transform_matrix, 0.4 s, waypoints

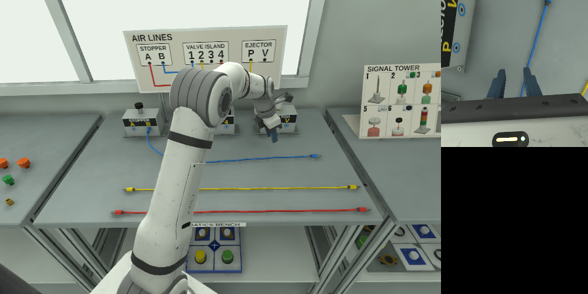R 702 -5 88, 23 -18 -96, -64 -77 -1, 30. Base. Camera -15 -224 648, 65 41 -64, 51 -86 -4
matrix: 0.735 -0.637 0.232 0.702 -0.611 -0.771 -0.180 -0.005 0.294 -0.009 -0.956 0.088; gripper: 0.030
base: 0.000 0.000 0.000

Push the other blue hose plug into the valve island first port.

matrix: 0.490 -0.858 0.157 0.753 -0.819 -0.514 -0.254 -0.148 0.298 -0.004 -0.955 0.058
base: 0.000 0.000 0.001
